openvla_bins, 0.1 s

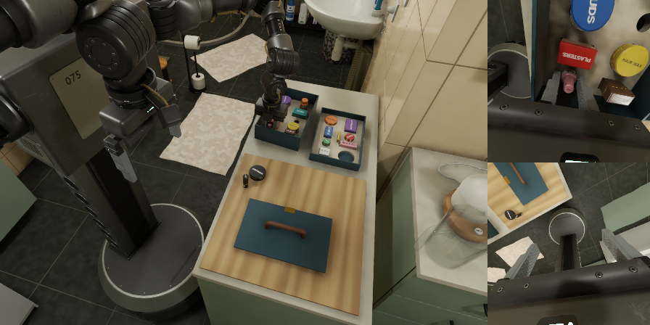R -159 -20 548, -1 64 77, -50 66 -56, 110. L 97 -127 1185, -1 64 77, 92 31 -25, 30. Camera 868, 0 -64 -77

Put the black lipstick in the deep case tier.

128 128 128 128 128 128 255 128 124 122 128 128 128 68
